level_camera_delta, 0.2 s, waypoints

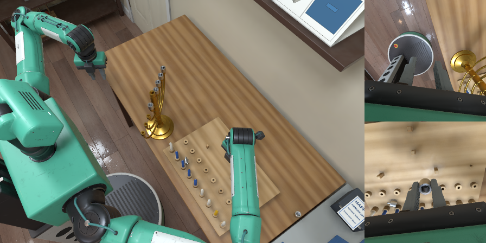R 169 998 364, 1 100 0, 61 0 -80, 22. L -373 864 688, 0 100 0, 100 0 4, 34. Base. Camera 1146, -3 88 48, 100 3 0

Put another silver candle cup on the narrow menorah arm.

R406455523499500501491 L500500500500500500500 B500500500
